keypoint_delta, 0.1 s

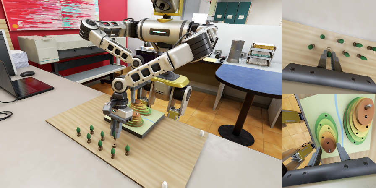R -11 401 782, 0 100 0, -56 0 -83, 49. L -88 421 505, -12 98 -16, -83 0 56, 15. Base. Camera 496, 2 43 90, 100 -4 0

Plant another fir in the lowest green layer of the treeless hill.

R483467494502500494493498501 L537484522507501496495501505
